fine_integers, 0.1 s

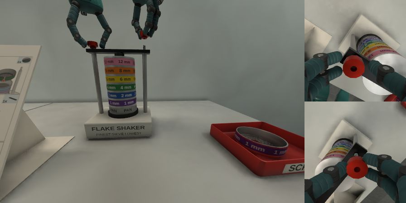R 566 -105 336, 0 0 -100, -89 -46 0, 20, tips 0 -18 145, 12 19 146, -12 20 146. L 601 58 303, 1 -3 -100, 34 -94 3, 36, tips 0 27 145, 12 -26 146, -12 -26 146. Base. Head -16 14. Camera 190 -26 199, 93 -27 -25, -28 -96 0
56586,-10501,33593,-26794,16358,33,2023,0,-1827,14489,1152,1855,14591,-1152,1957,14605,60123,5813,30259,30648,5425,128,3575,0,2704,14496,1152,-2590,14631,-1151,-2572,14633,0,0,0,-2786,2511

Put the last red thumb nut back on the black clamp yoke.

56683,-10529,32893,-26784,16374,19,578,0,-255,13812,1151,701,14190,-1151,582,14129,60136,5821,30253,30648,5426,126,3615,0,2742,14490,1152,-2638,14629,-1152,-2620,14631,4,-5,1,-2767,2511
